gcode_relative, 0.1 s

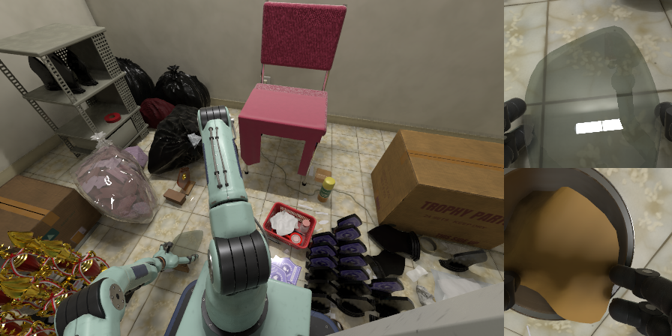R 298 -707 100, -1 -4 -100, 49 -87 2, 92, tips 0 -83 177, 15 31 174, -15 31 160. L 443 -367 28, -1 -59 -81, -100 4 -2, 133, tips 0 82 176, 15 -75 179, -15 -71 178. Camera -10 -76 1095, 17 -65 -74, -97 -26 0

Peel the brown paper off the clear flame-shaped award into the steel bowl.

T1 G91 G1 X0.0 Y0.0 Z0.0 A-0.2 B-0.1 C0.0 S92.1
T2 G91 G1 X0.0 Y0.0 Z0.0 A0.0 B0.0 C0.0 S118.0
